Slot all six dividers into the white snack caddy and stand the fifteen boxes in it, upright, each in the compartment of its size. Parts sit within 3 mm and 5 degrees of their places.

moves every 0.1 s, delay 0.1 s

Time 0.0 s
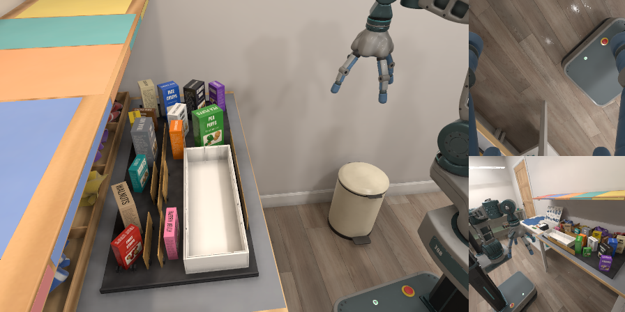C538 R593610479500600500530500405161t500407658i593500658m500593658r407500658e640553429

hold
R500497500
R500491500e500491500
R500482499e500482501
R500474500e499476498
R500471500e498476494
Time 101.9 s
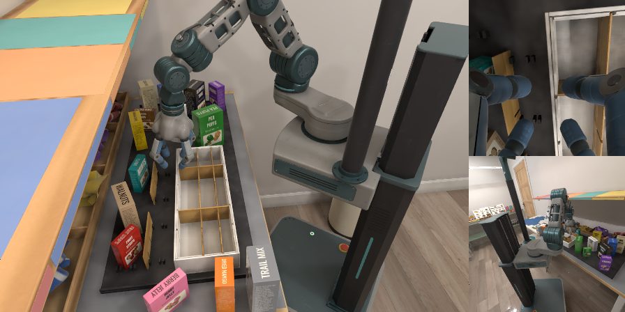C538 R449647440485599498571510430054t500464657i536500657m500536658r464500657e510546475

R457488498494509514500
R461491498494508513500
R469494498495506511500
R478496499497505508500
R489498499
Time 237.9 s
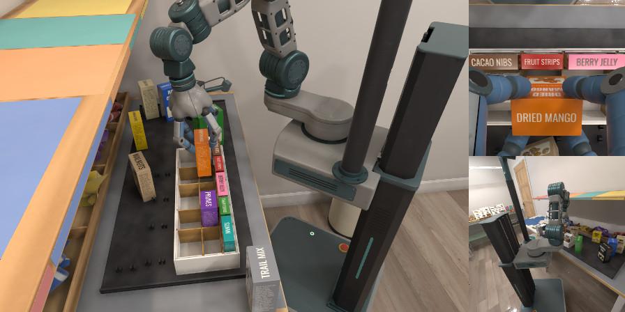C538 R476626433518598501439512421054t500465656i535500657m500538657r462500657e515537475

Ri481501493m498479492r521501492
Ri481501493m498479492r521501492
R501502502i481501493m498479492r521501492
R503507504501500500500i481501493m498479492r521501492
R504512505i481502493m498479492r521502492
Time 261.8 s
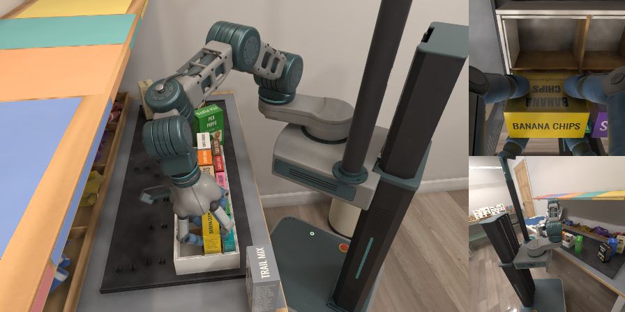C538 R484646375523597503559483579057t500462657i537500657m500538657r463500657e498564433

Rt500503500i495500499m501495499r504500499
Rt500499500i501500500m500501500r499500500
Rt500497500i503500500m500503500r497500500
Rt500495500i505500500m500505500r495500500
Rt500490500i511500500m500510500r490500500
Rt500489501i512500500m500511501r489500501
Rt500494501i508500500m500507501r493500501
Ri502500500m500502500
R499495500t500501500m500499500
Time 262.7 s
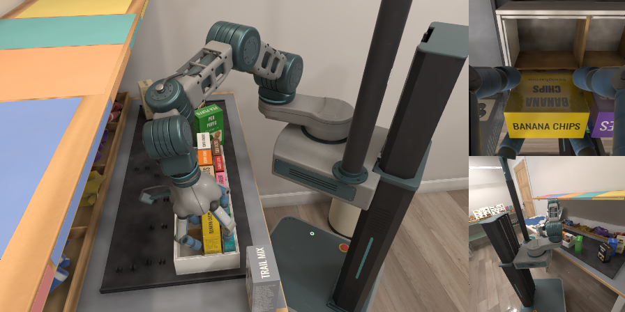C538 R484647375523597503559483579080t500450657i550500657m500550657r451500657e498564433

R497488500m500499500r501500500
R495480500
R494475499
R494474503501505501500
R496475511502515503500
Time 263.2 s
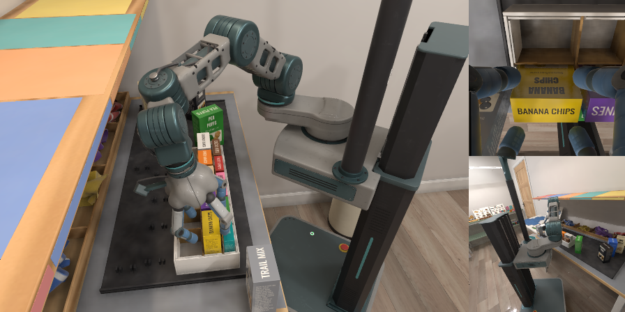C538 R482639375523597503559484579079t500451657i549500657m500549657r451500658e496561433

R496478525504526504500
R494481538505533504500
R490486547505535503500
R488489553505536502500
R487492559505536501500
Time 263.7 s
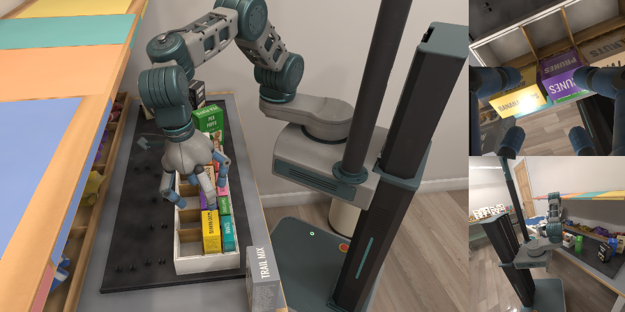C538 R478629389518598500589484543079t500451657i549500657m500549657r451500658e502551448

R486494562505537501500
R485496565505537501500
R484497567505536501500
R483498567505536501500
R483499568505537501500
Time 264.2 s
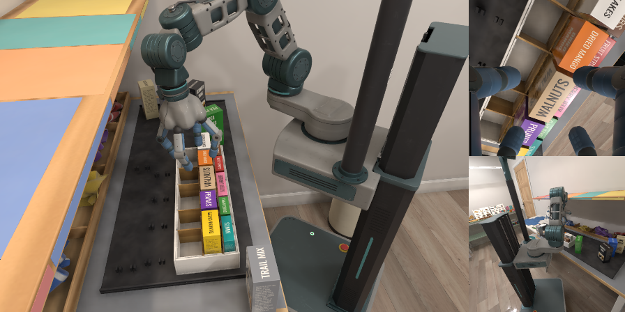C538 R470626425514599497595485471079t500451657i549500657m500549657r451500658e512542475

R483500568505537501500
R483501568505536501500
R483501568504536501500
R484501567504536501500
R486501566504537501500
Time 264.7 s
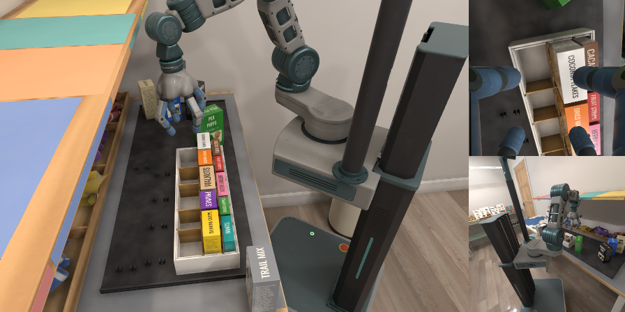C538 R462626457511599496561490422079t500451657i549500657m500549657r451500658e517540488

R487501565504537501500
R487501564504537501500
R487502563504536501500
R488502562504536501500
R489502562504537501500
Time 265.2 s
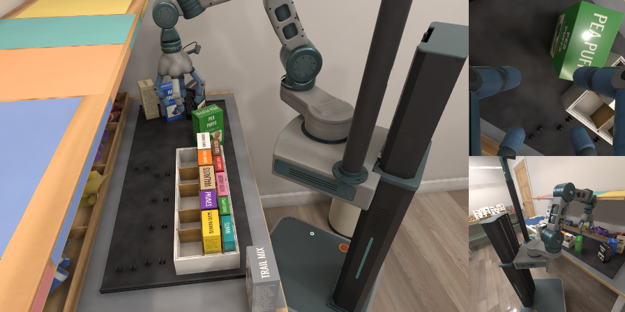C538 R455627491507600496499496400079t500451657i549500657m500549657r451500658e519540500

R491502562503537502500
R491503561503537502500
R492504559503536502500
R492505554503534502500
R494505545502528502500
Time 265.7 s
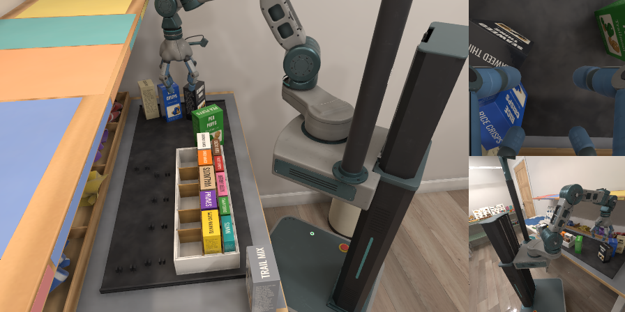C538 R450628523503600498437500422079t500451657i549500657m500549657r451500658e516543510

R496505533502520502500
R498503520501512501500
R499502508
R499500501501501501500
hold
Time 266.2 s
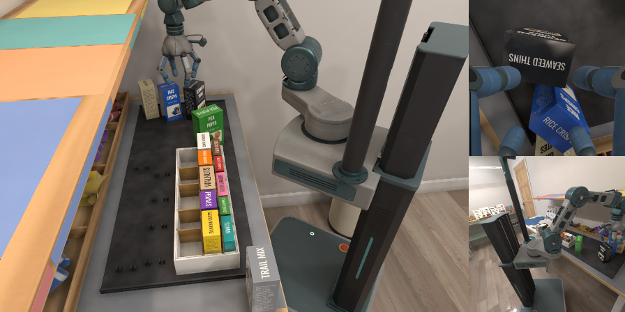C538 R448630538500600499415500447079t500451657i549500657m500549657r451500658e513546515

hold
Ri501500500r499500500
Rt500493502i512500502m500507502r490500502
R500500500t500479504i535500502m500521504r462500500
Rt500468503i561500490m500536502r445500493
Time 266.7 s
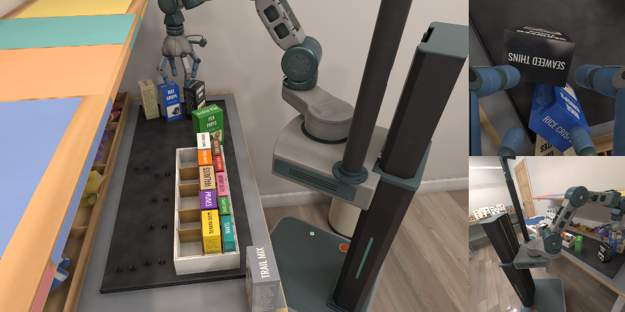C538 R448630538500600500415500447085t500448658i554500658m500552658r447500659e514546515

Rt500463498i557500485m500536499r439500482
Ri539500483m500527496r455500479
Ri519500488r475500485
Ri511500491m500507498r489500491
Ri507500495r495500496
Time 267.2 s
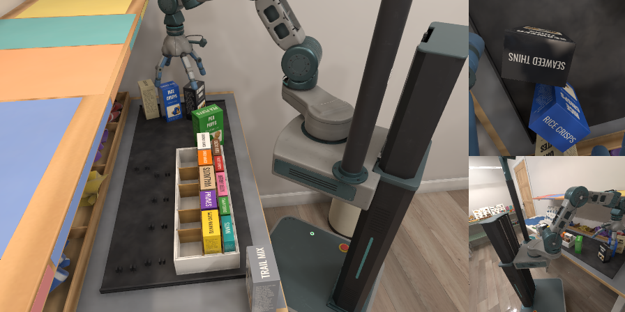C538 R448630538500600500415500447161t500407658i618500643m500592658r378500640e514546515

Rt500505500i506500495m500494500
Rt500512500m500488500
Rm500488500
Rt500511499m500489499
Rt500511500m500489500
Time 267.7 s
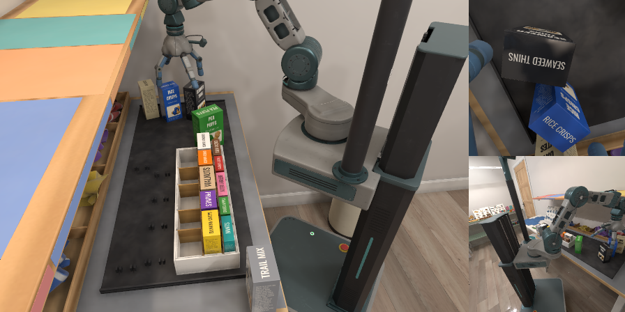C538 R448630538500600500415500447142t500420658i624500638m500581658r376500638e514546515

Rt500511500m500489500
Rt500512500m500488500
Rt500511500m500488500
Rt500511500m500489500
Rt500512500m500488500
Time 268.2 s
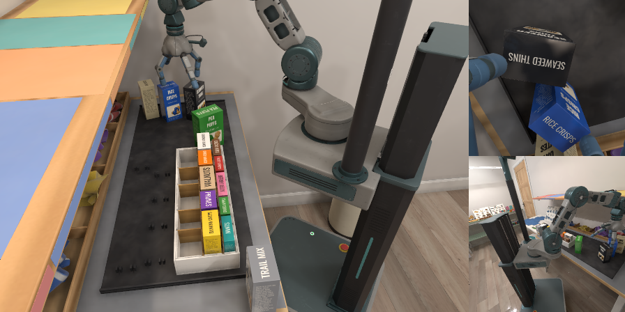C538 R448630538500600500415500447108t500437658i624500638m500564658r376500638e514546515

Rt500512500m500488500
Rt500512500m500488500
Rt500505500m500489500
Rt500505500m500495500
Rt500502500
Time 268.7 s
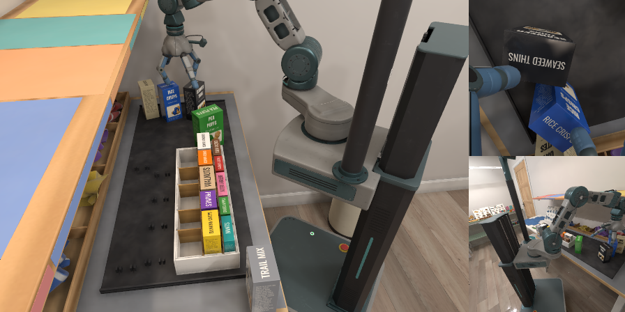C538 R448630538500600500415500447080t500451658i624500638m500550658r376500638e514546515

Rt500507499i498500502m500494499r501500501
R499500500t500501500i501500500m500499500r501500500
R493499499501500502500m500499500
R486498498502500506500i501500499
R479498497503500509500t500499500r499500499
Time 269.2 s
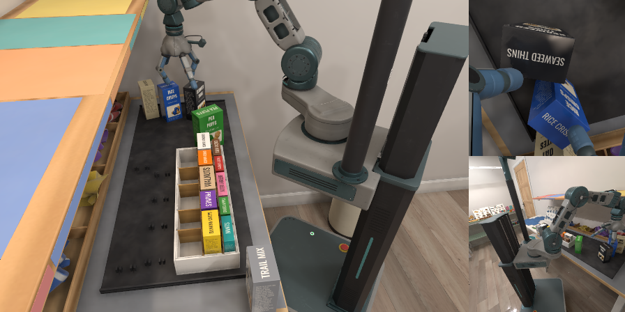C538 R446630538498600501415499447074t500454658i624500638m500547658r377500638e513546515

R477500497503500510500r500500501
R479501497502500509500
R485501497501500507500r500500501
R492500498501500504500
hold
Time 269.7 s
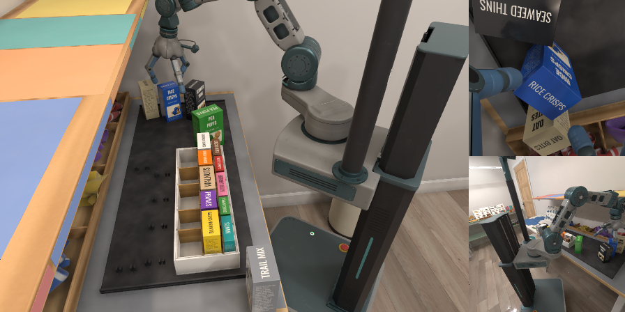C538 R436630536483598505416488446075t500453658i624500638m500547658r376500638e513546513

hold
hold
R501508501
R501516501500500501500
R500521500
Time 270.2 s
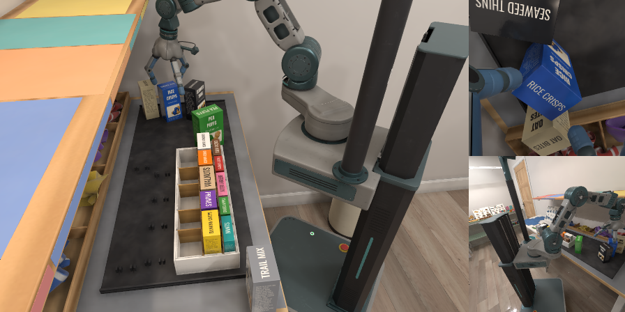C538 R436633536482598505417488446075t500453658i624500638m500547658r376500638e513546513

R500521500
R500520500
R500516500
R501510500
hold
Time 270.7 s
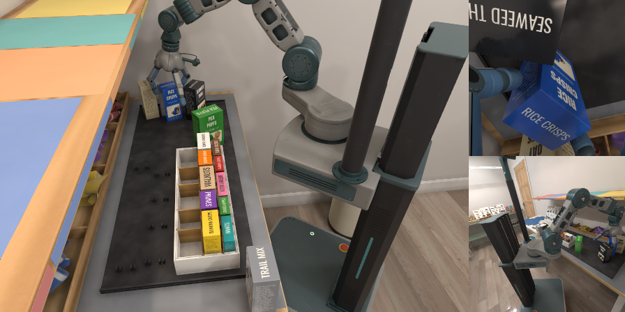C538 R436642536482598505417488446075t500453658i624500638m500547658r376500638e510548514

hold
hold
Rt500505500m500495500
hold
Rt500505500m500495500
Rt500505500m500495500
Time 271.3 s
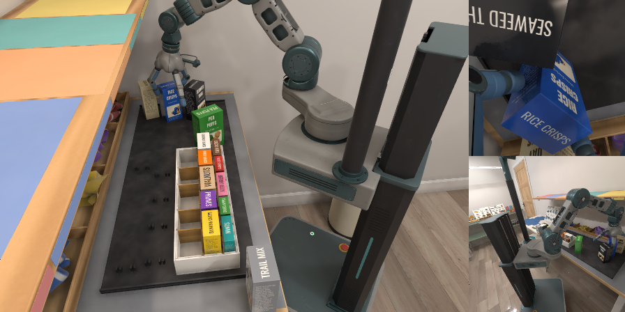C538 R436642537482598505417488446066t500458658i624500638m500543658r376500638e510548514

Rt500505500m500499500
Rt500501500m500498500
Rt500505498i498500502m500491497r501500501
Rt500508497i494500505m500484495r504500504
Rt500511496i493500506m500481494r507500506
Ri493500506r507500506
Rt500511497i493500505r507500506
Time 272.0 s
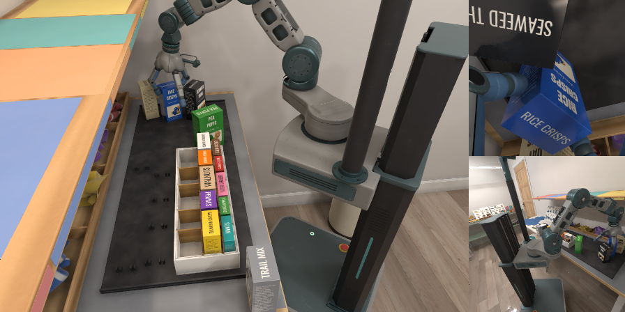C538 R436643537482598505417488446061t500461657i619500642m500541657r381500642e510548514

Ri493500505r507500505
Ri493500505r507500505
Ri493500505r506500504
Ri493500505r507500504
Ri493500504r506500504
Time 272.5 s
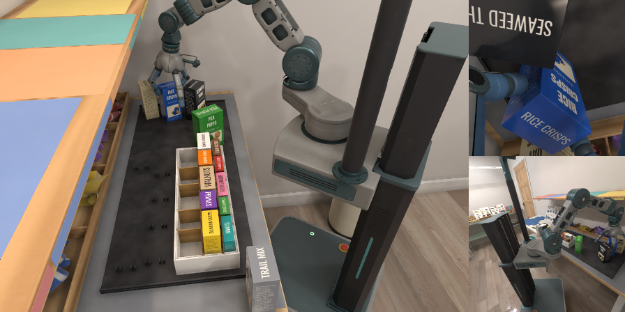C538 R436643537482598505417488446061t500461657i610500649m500541657r389500649e510548514

Ri493500504r506500504
R500498500r506500503
R500494499500498500500i495500503r502500501
R500489498501494499500
R501485495501485498500i497500501r502500501
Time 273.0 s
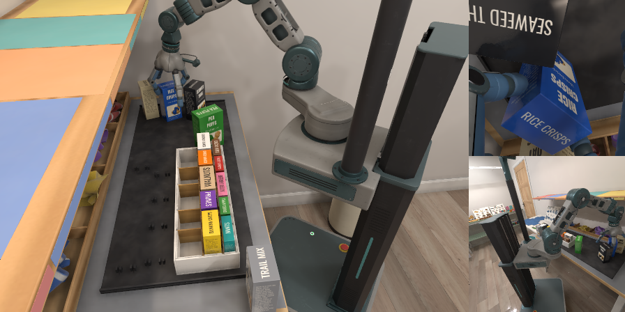C538 R436641536482598505418488445061t500461657i601500655m500541657r398500654e511548514

R502483491502476498500
R502486487502470498500
R502491484502468497500i499500500e503501499
R502496481501467497500
R503499480500467498500
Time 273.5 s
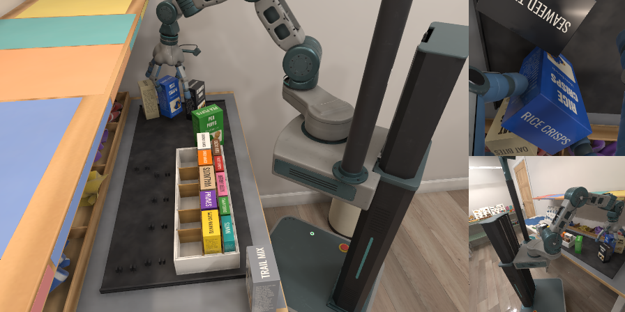C538 R436635530485599500452493413061t500461657i598500655m500541657r399500655e513547513

R505500479499467499500
R508502479499467499500
R512503480499466499500
R514504481498466499500
R516506482497467499500
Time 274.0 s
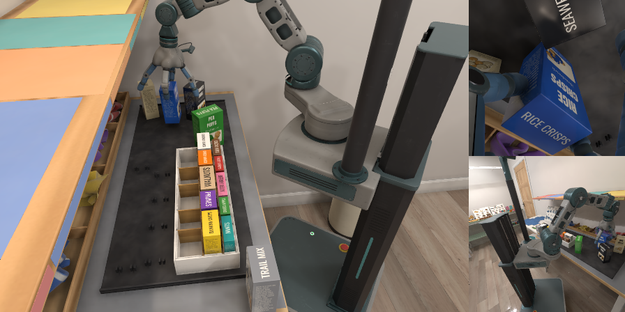C538 R440635520489599492505493400061t500461657i598500655m500541657r400500655e514547513

R515509484496470500500
R513510487496475501500
R510510491497482501500
R505509496498490501500
R502508499
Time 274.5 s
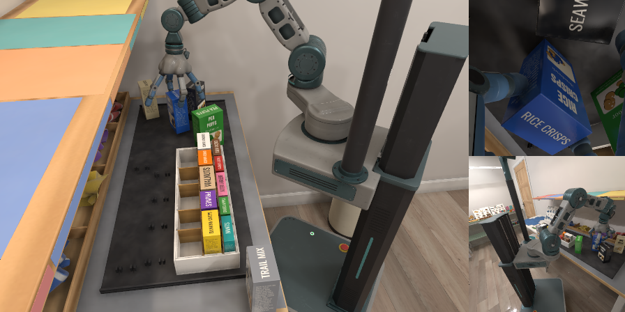C538 R447640512495598483551488415061t500461657i598500655m500541657r400500655e515547514

R500505500
hold
hold
hold
Rt500505499m500491498
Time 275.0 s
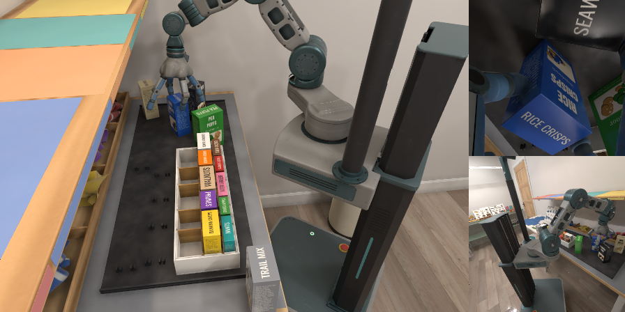C538 R447642512495598482554488417061t500461657i598500655m500541657r400500655e515548514

Rt500501500m500501500
Rt500498500m500502500
Rt500496500m500504500
Rt500495500m500504500
hold
Ri503500498m500501500r497500498
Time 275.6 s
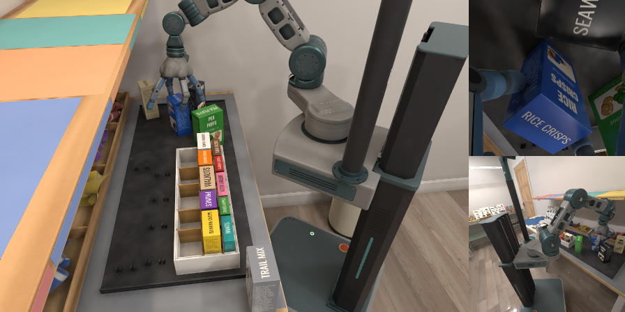C538 R447642512495598482554488417071t500456657i598500655m500546657r400500655e515548514

Rt500498500i515500492m500501500r487500492
R500495500i518500489r485500491
R500485500i516500490r484500489
R500476500i512500491r488500491
R501471500i508500494r492500493
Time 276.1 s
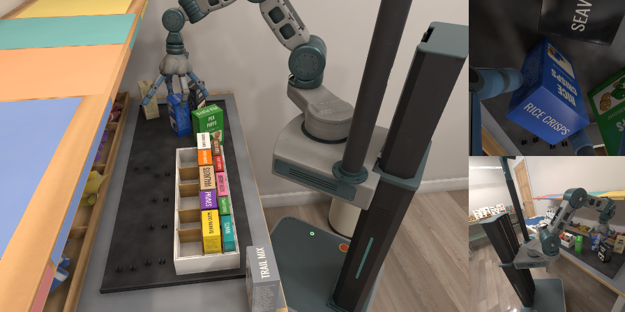C538 R447638512495598482554488417074t500454657i615500645m500546657r384500645e516547514

R500473500i506500495r494500495
R500478500i505500496
R500487500i504500497r498500498
R500494500
R500499500r499500499
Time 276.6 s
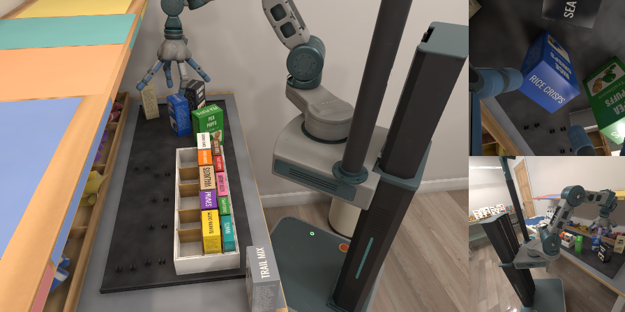C538 R447627512494598482554488417074t500454657i624500638m500547657r377500639e518544513

hold
hold
Rt500499500
Rt500493502i496500504m500507502r504500503
Rt500481504i486500511m500522504r513500510
Rt500464502i476500516m500537502r523500516
